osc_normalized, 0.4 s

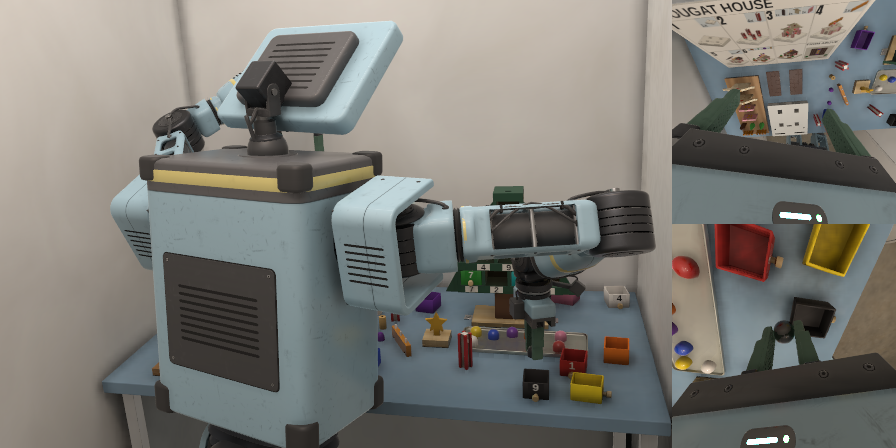R 363 -340 73, 0 0 -100, -78 -63 0, 26. L 480 296 414, 0 0 -100, 0 -100 0, 110. Base. Camera -937 -794 765, 78 55 -28, 55 -83 -8

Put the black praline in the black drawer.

[-0.145, -0.061, -0.007, -0.001, 0.007, -0.369, 0.56, 0.000, 0.000, 0.000, 0.000, 0.000, 0.000, -1.00, 0.000, 0.000, 0.000]
